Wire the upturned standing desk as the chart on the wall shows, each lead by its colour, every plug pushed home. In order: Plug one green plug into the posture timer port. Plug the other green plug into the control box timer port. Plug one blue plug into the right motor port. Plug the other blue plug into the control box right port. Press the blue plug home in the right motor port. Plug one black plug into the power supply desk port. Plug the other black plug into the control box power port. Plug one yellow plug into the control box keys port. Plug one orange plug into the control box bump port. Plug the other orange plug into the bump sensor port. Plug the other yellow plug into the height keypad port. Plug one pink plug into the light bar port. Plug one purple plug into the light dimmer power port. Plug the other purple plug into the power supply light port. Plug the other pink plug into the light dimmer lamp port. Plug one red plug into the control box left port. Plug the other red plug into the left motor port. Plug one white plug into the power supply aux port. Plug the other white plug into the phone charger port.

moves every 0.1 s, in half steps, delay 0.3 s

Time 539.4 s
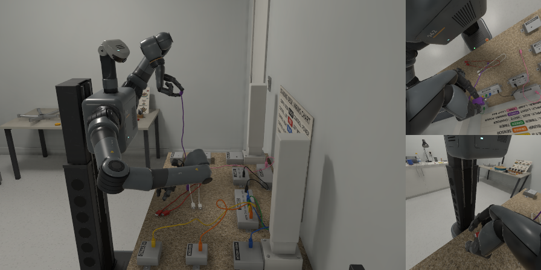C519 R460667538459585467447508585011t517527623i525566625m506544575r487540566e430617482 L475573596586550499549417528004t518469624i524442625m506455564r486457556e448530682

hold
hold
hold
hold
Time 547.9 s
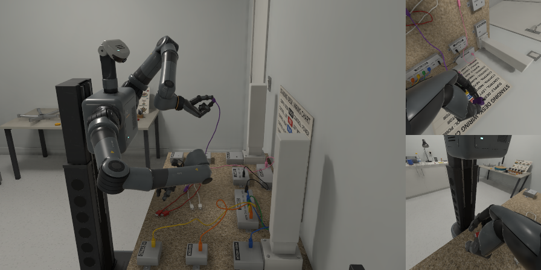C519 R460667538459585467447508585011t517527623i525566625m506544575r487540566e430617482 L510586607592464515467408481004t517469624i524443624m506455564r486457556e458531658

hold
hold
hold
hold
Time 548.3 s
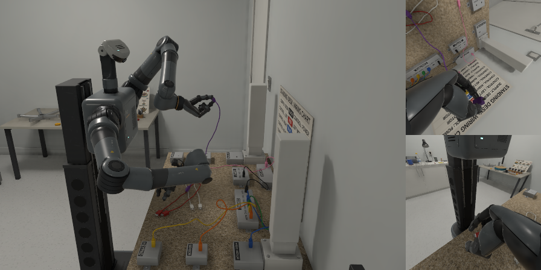C519 R460667538459585467447508585011t517527623i525566625m506544575r487540566e430617482 L510586607592464516467408481004t518469624i524442625m506455564r486457556e458531658

L500500500
hold
hold
hold
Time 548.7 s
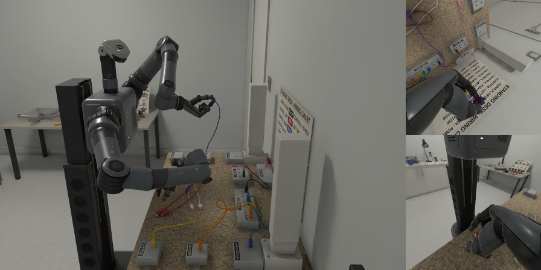C519 R460667538459585467447508585011t517527623i525566625m506544575r487540566e430617482 L510586607592464516467408481004t519469624i524442625m506455564r486457556e458531658

Lt501490497
hold
hold
hold
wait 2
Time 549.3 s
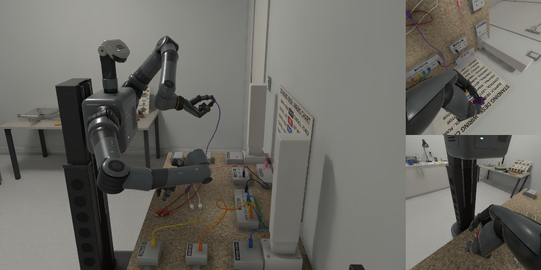C519 R460667538459585467447508585011t517527623i525566625m506544575r487540566e430617482 L510586607592464516467408481004t518469624i524442625m506455564r486457556e458531658

hold
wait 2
R504488505502500499500 L499494503
R510480509505502496500 L499488503
R513480512510504487500 L497482503
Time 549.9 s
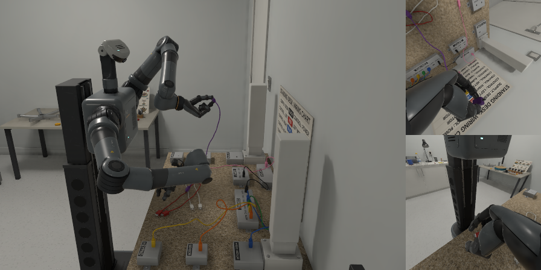C519 R460667538459585467447508585011t517527623i525566625m506544575r487540566e430617482 L510586607592464516467408481004t517469624i524442625m506455564r486457556e458531658

R511486513516504481500 L496476506
R509490513521504477500 L496472506
R509492512523506476500 L496470506e482488514
R511494511522508474500 L496470506
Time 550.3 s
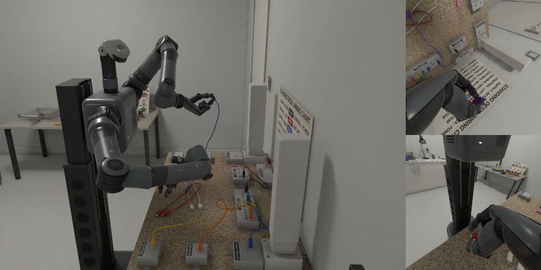C519 R462664540464589472449506586011t517527623i525566625m506544575r487540566e430616481 L510583607592464516467408481004t517469624i524442625m506455564r486457556e457530659

R511496513522506474500 L498470507
R509498513522506474500 L498470507
R508500516522506472500 L499470509
R508500516523506472500 L500470511
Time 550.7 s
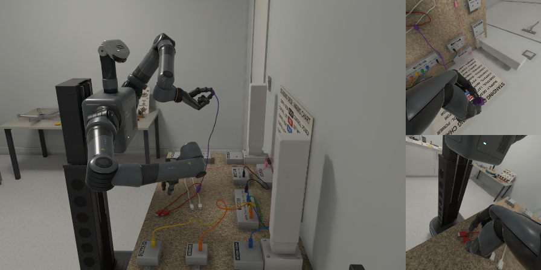C519 R465663543480597488454501589011t517527623i525566625m506544575r487540566e423613478 L509577609592464516467408481004t517469624i524442625m506455564r486457556e454528663

R506502517523506472500 L500470511
R506502517522508472500 L500472511
R509502518522508472500 L500474511
R510502520521506471500 L502472512
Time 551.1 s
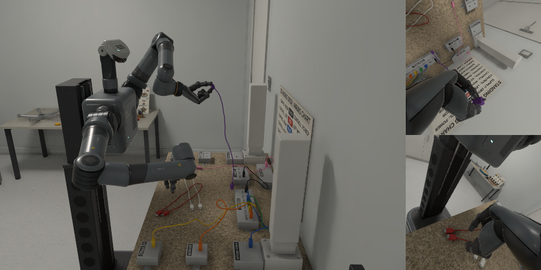C519 R468664547501600505457496590011t517527623i525566625m506544575r487540566e413610476 L510570611592464516467408481004t517469624i524442625m506455564r486457556e451527667

R508504521519506471500 L502472512
R508506521519506471500 L502472512
R509506522519506471500 L502474512
R510506526519508471500 L502478512
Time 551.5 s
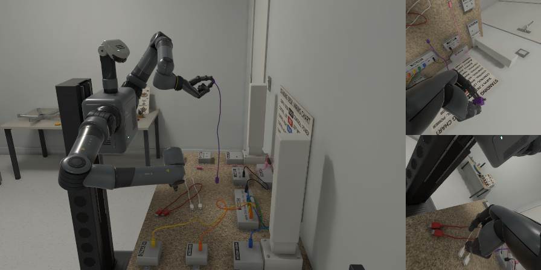C519 R470664552522595520461491591011t517527623i525566625m506544575r487540566e403611475 L510564613592464516467408481004t517469624i524442625m506455564r486457556e449526672

R513508527518508469500 L502480510e487496509
R512508532518506469500 L503484507
R512508536518506469500 L503486507
R515508544518506469500 L502490506
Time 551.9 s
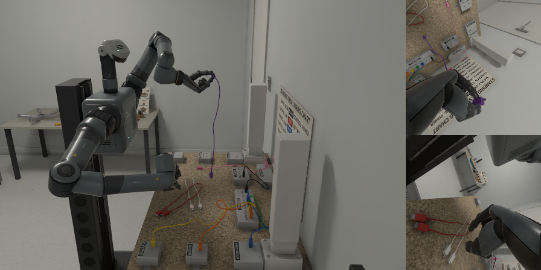C519 R473665557541587529463487592011t517527623i525566625m506544575r487540566e393618478 L510560615592464516467408481004t517469624i524442625m506455564r486457556e446526676

R518510551516506470500 L501492504
R522514562514506471500
R524516574513506473500
R524516579510504481500
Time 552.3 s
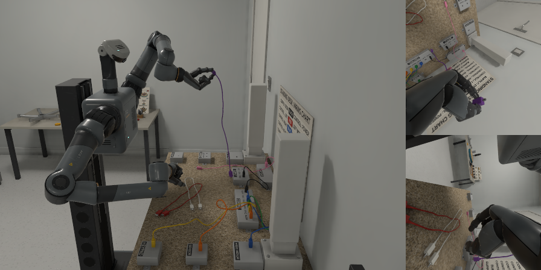C519 R478667567563568538464482591011t517527623i525566625m506544575r487540566e384629485 L511556617592464516467408481004t517469624i524442625m506455564r486457556e445526678

R521514578505502490500
R520510567e542536525
R515506556
R508506542
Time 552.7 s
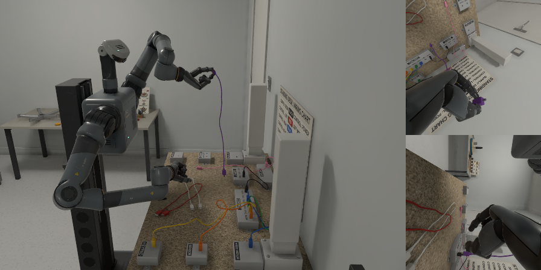C519 R484670582574553540464481591011t517527623i525566625m506544575r487540566e385642495 L511556617592464516467408481004t517469624i524442625m506455564r486457556e445526678

R505504530
R502502516
hold
hold
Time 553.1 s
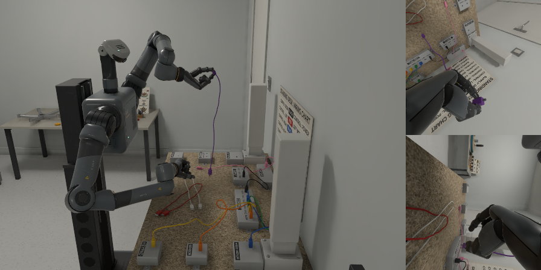C519 R487672593575553540464482591011t517527623i525566625m506544575r487540566e393648499 L511556617592464516467408481004t517469624i524442625m506455564r486457556e445526678

hold
hold
hold
hold
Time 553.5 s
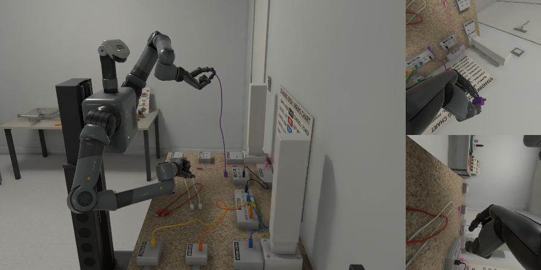C519 R487672595575553540464481591011t517527623i525566625m506544575r487540566e395649500 L511556617592464516467408481004t517469624i524442625m506455564r486457556e445526678

hold
hold
hold
hold
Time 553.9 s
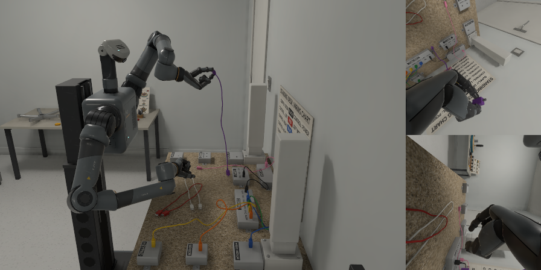C519 R487672595575553540464481591011t517527623i525566625m506544575r487540566e395649500 L511556617592464516467408481004t517469624i524442625m506455564r486457556e445526678

hold
hold
hold
hold
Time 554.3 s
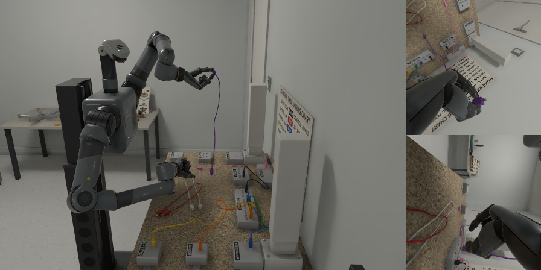C519 R487672595575553540464481591011t517527623i525566625m506544575r487540566e395649500 L511556617592464516467408481004t517469624i524442625m506455564r486457556e445526678

hold
hold
hold
hold
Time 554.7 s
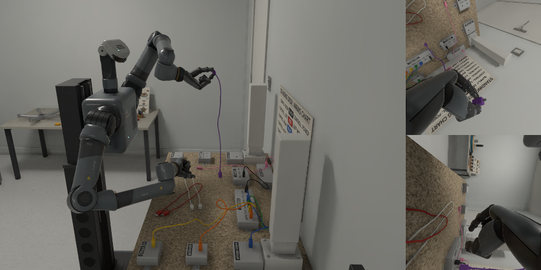C519 R487672595575553540464481591011t517527623i525566625m506544575r487540566e395649500 L511556617592464516467408481004t517469624i524442625m506455564r486457556e445526678

hold
hold
hold
hold
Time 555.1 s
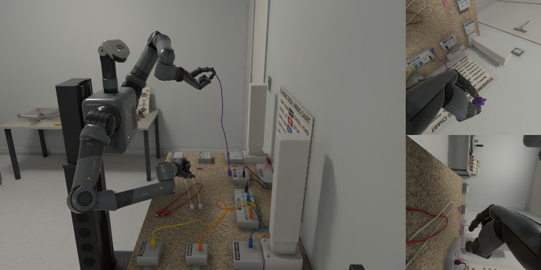C519 R487672595575553540464481591011t517527623i525566625m506544575r487540566e395649500 L511556617592464516467408481004t517469624i524442625m506455564r486457556e445526678

hold
hold
hold
hold
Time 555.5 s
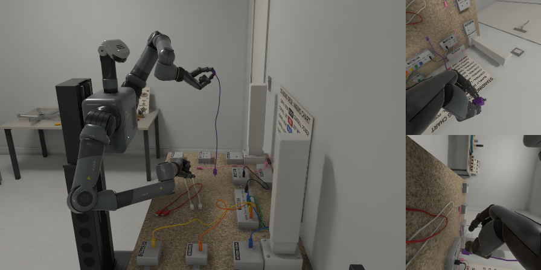C519 R487672595575553540464481591011t517527623i525566625m506544575r487540566e395649500 L511556617592464516467408481004t517469624i524442625m506455564r486457556e445526678

hold
hold
hold
hold
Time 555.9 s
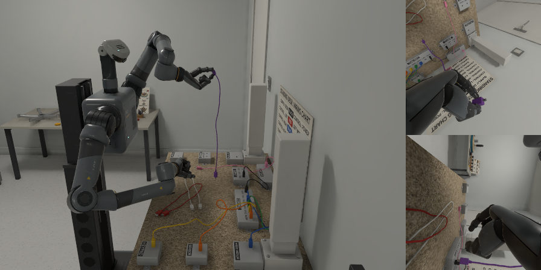C519 R487672595575553540464481591011t517527623i525566625m506544575r487540566e395649500 L511556617592464516467408481004t517469624i524442625m506455564r486457556e445526678

hold
hold
hold
hold
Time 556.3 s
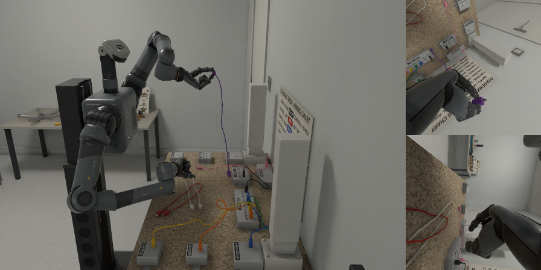C519 R487672595575553540464481591011t517527623i525566625m506544575r487540566e395649500 L511556617592464516467408481004t517469624i524442625m506455564r486457556e445526678

hold
hold
hold
hold
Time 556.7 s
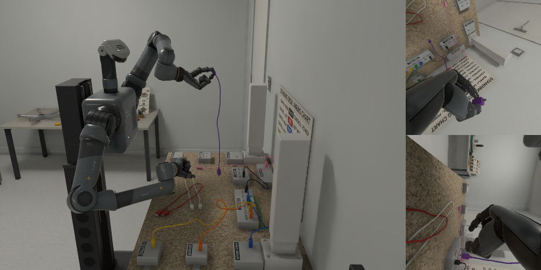C519 R487672595575553540464481591011t517527623i525566625m506544575r487540566e395649500 L511556617592464516467408481004t517469624i524442625m506455564r486457556e445526678

hold
hold
hold
hold
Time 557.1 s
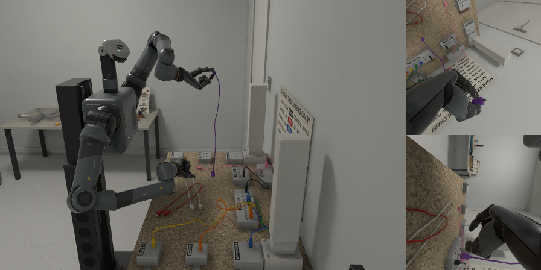C519 R487672595575553540464481591011t517527623i525566625m506544575r487540566e395649500 L511556617592464516467408481004t517469624i524442625m506455564r486457556e445526678

hold
hold
hold
hold
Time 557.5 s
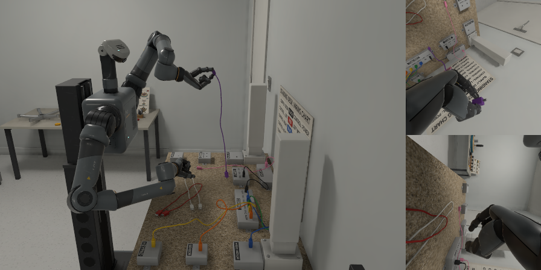C519 R487672595575553540464481591011t517527623i525566625m506544575r487540566e395649500 L511556617592464516467408481004t517469624i524442625m506455564r486457556e445526678

hold
hold
hold
hold
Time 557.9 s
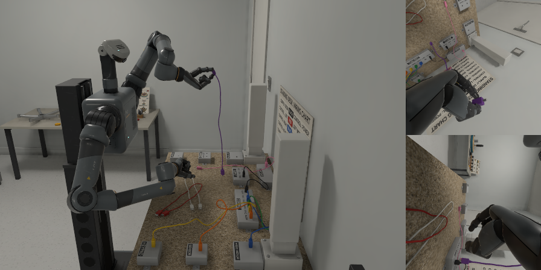C519 R487672595575553540464481591011t517527623i525566625m506544575r487540566e395649500 L511556617592464516467408481004t517469624i524442625m506455564r486457556e445526678

hold
hold
hold
hold
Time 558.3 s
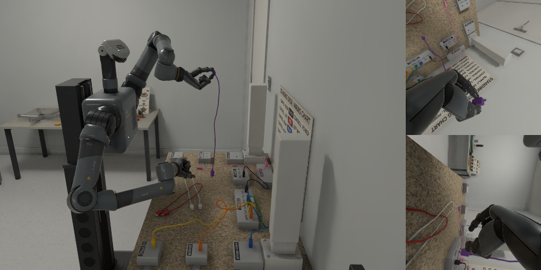C519 R487672595575553540464481591011t517527623i525566625m506544575r487540566e395649500 L511556617592464516467408481004t517469624i524442625m506455564r486457556e445526678

hold
hold
hold
hold
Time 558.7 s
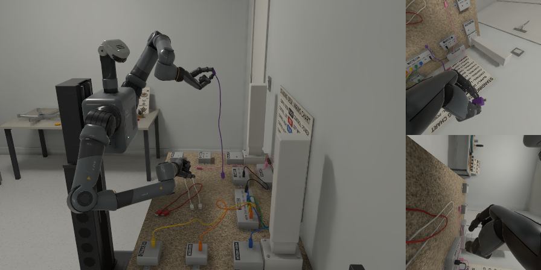C519 R487672595575553540464481591011t517527623i525566625m506544575r487540566e395649500 L511556617592464516467408481004t517469624i524442625m506455564r486457556e445526678

hold
hold
hold
hold
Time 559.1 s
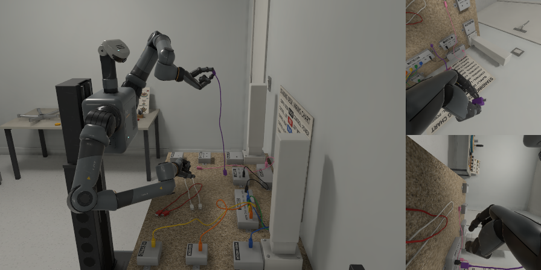C519 R487672595575553540464481591011t517527623i525566625m506544575r487540566e395649500 L511556617592464516467408481004t517469624i524442625m506455564r486457556e445526678

hold
hold
hold
hold
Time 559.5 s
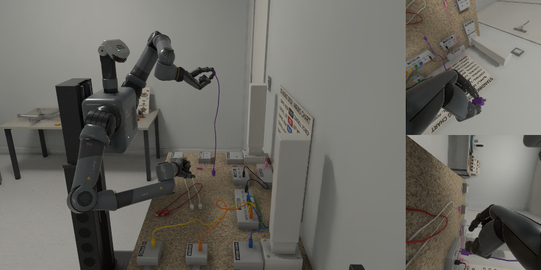C519 R487672595575553540464481591011t517527623i525566625m506544575r487540566e395649500 L511556617592464516467408481004t517469624i524442625m506455564r486457556e445526678

hold
hold
hold
hold
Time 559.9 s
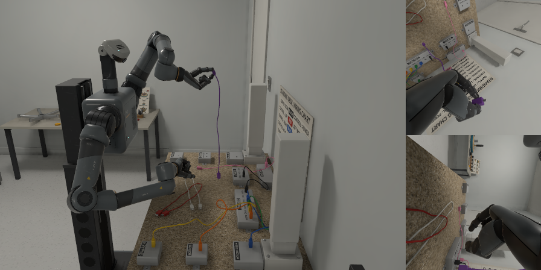C519 R487672595575553540464481591011t517527623i525566625m506544575r487540566e395649500 L511556617592464516467408481004t517469624i524442625m506455564r486457556e445526678

hold
hold
hold
hold
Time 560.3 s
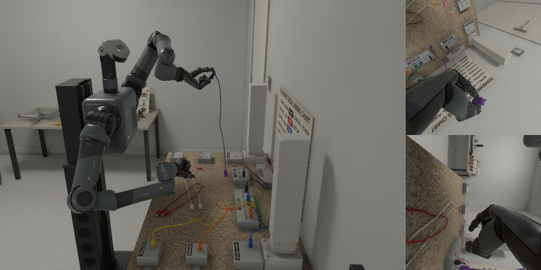C519 R487672595575553540464481591011t517527623i525566625m506544575r487540566e395649500 L511556617592464516467408481004t517469624i524442625m506455564r486457556e445526678

hold
hold
hold
hold
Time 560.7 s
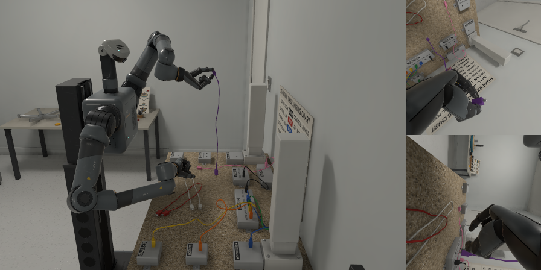C519 R487672595575553540464481591011t517527623i525566625m506544575r487540566e395649500 L511556617592464516467408481004t517469624i524442625m506455564r486457556e445526678

hold
hold
hold
hold
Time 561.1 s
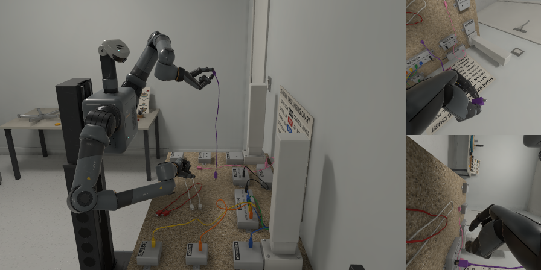C519 R487672595575553540464481591011t517527623i525566625m506544575r487540566e395649500 L511556617592464516467408481004t517469624i524442625m506455564r486457556e445526678

hold
hold
hold
hold
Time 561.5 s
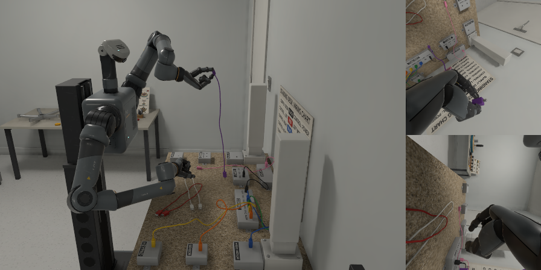C519 R487672595575553540464481591011t517527623i525566625m506544575r487540566e395649500 L511556617592464516467408481004t517469624i524442625m506455564r486457556e445526678

hold
hold
hold
hold
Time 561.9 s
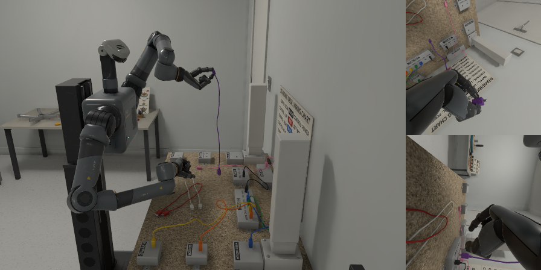C519 R487672595575553540464481591011t517527623i525566625m506544575r487540566e395649500 L511556617592464516467408481004t517469624i524442625m506455564r486457556e445526678

hold
hold
hold
hold
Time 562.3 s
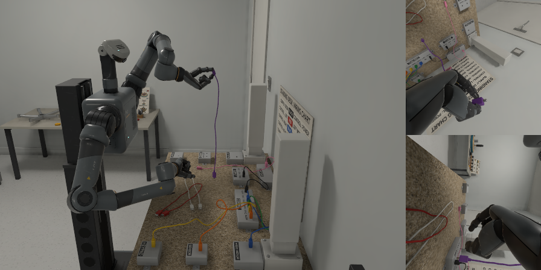C519 R487672595575553540464481591011t517527623i525566625m506544575r487540566e395649500 L511556617592464516467408481004t517469624i524442625m506455564r486457556e445526678

hold
hold
hold
hold
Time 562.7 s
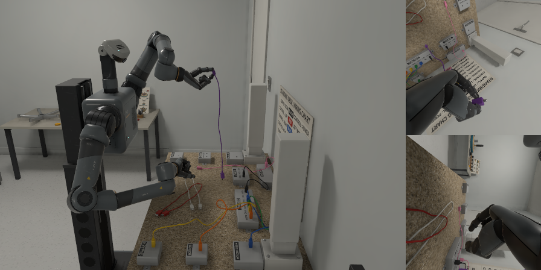C519 R487672595575553540464481591011t517527623i525566625m506544575r487540566e395649500 L511556617592464516467408481004t517469624i524442625m506455564r486457556e445526678

hold
hold
hold
hold
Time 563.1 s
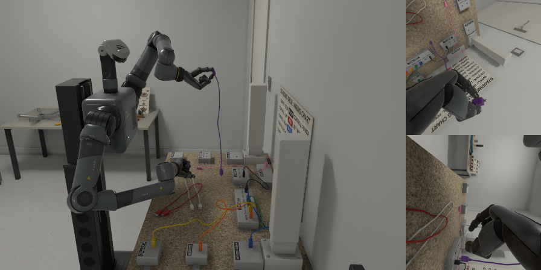C519 R487672595575553540464481591011t517527623i525566625m506544575r487540566e395649500 L511556617592464516467408481004t517469624i524442625m506455564r486457556e445526678

hold
hold
hold
hold
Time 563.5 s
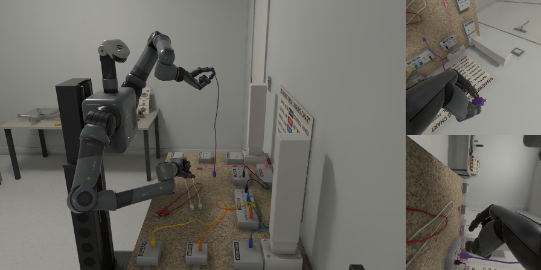C519 R487672595575553540464481591011t517527623i525566625m506544575r487540566e395649500 L511556617592464516467408481004t517469624i524442625m506455564r486457556e445526678

hold
hold
hold
hold
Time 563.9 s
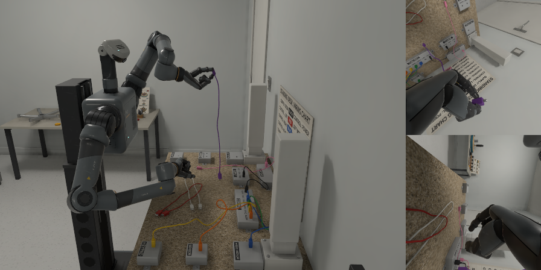C519 R487672595575553540464481591011t517527623i525566625m506544575r487540566e395649500 L511556617592464516467408481004t517469624i524442625m506455564r486457556e445526678

hold
hold
hold
hold
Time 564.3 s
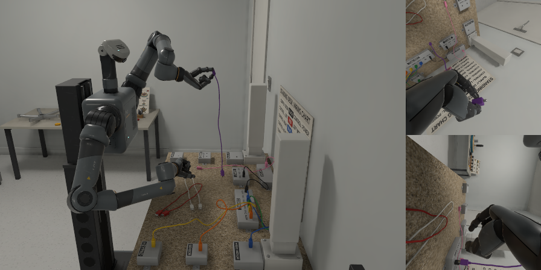C519 R487672595575553540464481591011t517527623i525566625m506544575r487540566e395649500 L511556617592464516467408481004t517469624i524442625m506455564r486457556e445526678

hold
hold
hold
hold
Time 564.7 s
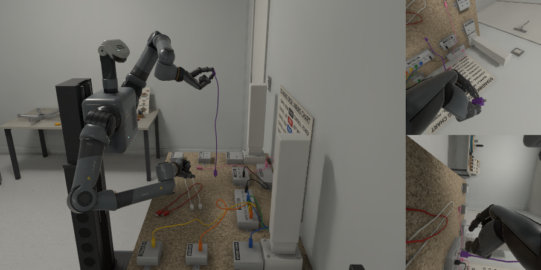C519 R487672595575553540464481591011t517527623i525566625m506544575r487540566e395649500 L511556617592464516467408481004t517469624i524442625m506455564r486457556e445526678

hold
hold
hold
hold
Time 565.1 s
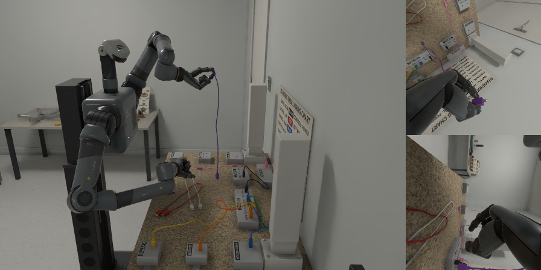C519 R487672595575553540464481591011t517527623i525566625m506544575r487540566e395649500 L511556617592464516467408481004t517469624i524442625m506455564r486457556e445526678

hold
hold
hold
hold
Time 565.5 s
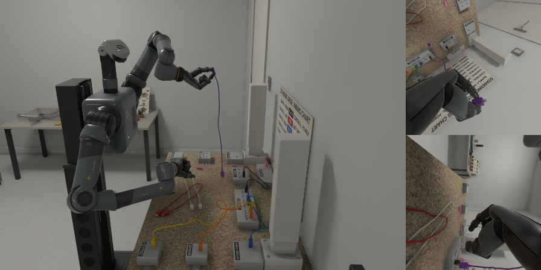C519 R487672595575553540464481591011t517527623i525566625m506544575r487540566e395649500 L511556617592464516467408481004t517469624i524442625m506455564r486457556e445526678

hold
hold
hold
hold
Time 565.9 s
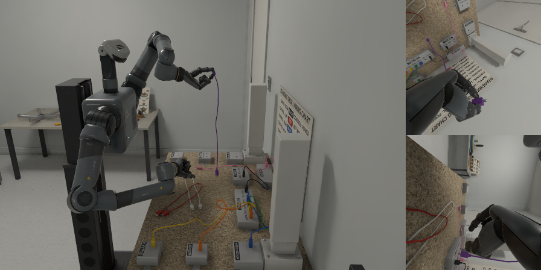C519 R487672595575553540464481591011t517527623i525566625m506544575r487540566e395649500 L511556617592464516467408481004t517469624i524442625m506455564r486457556e445526678

hold
hold
hold
hold
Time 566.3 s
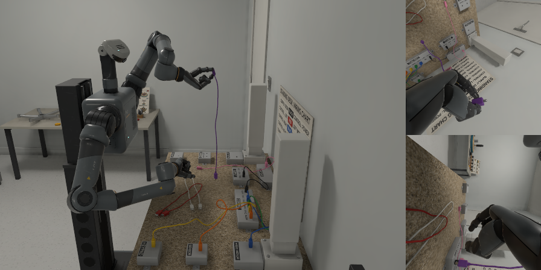C519 R487672595575553540464481591011t517527623i525566625m506544575r487540566e395649500 L511556617592464516467408481004t517469624i524442625m506455564r486457556e445526678

hold
hold
hold
hold
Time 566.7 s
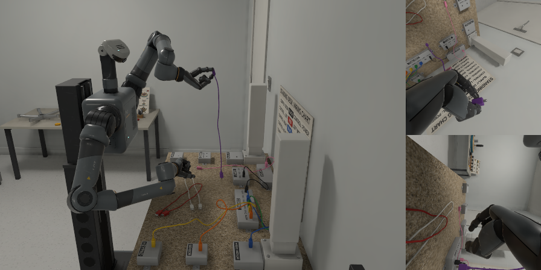C519 R487672595575553540464481591011t517527623i525566625m506544575r487540566e395649500 L511556617592464516467408481004t517469624i524442625m506455564r486457556e445526678

hold
hold
hold
hold
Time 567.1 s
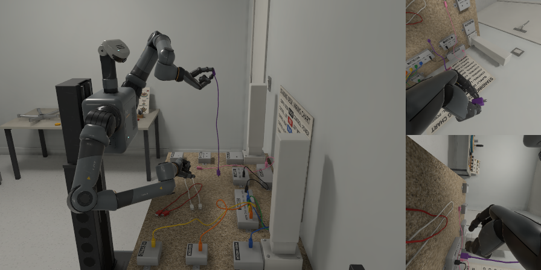C519 R487672595575553540464481591011t517527623i525566625m506544575r487540566e395649500 L511556617592464516467408481004t517469624i524442625m506455564r486457556e445526678

hold
hold
hold
hold
